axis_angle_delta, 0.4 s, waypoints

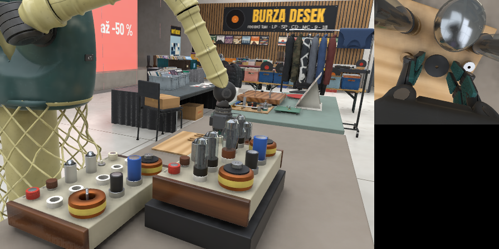R 787 -8 25, 0 0 -100, -18 -98 0, 62. Base. Camera 941 -1129 409, -25 94 -25, 96 27 4

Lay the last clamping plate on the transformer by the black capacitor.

position: 0.0 -0.1 0.3; rotation: -0.10 -0.12 -0.99 0.5; gripper: 4.3
base: 0.0 0.0 0.0
